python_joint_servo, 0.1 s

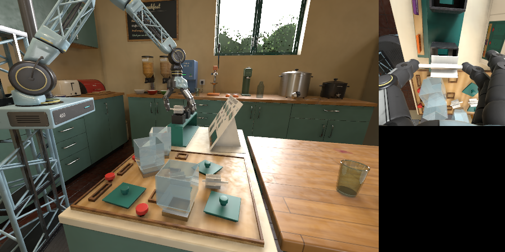R joints -28 29 -10 108 5 43 32, 653 206 215, 2 -2 -100, 96 -29 2, 88, tips 0 -59 176, 30 95 176, 0 52 178, -30 95 176. Torso joints 496. Base. Camera 651 -780 394, 7 96 -28, 100 -7 1
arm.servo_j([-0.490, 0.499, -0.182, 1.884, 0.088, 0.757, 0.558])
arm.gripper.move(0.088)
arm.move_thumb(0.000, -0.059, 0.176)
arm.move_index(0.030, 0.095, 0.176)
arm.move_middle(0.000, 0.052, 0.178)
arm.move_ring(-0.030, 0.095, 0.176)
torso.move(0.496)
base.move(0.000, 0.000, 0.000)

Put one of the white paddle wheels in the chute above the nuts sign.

arm.servo_j([-0.479, 0.504, -0.174, 1.880, 0.099, 0.763, 0.546])
arm.gripper.move(0.073)
arm.move_thumb(0.000, -0.051, 0.176)
arm.move_index(0.030, 0.096, 0.176)
arm.move_middle(0.000, 0.039, 0.177)
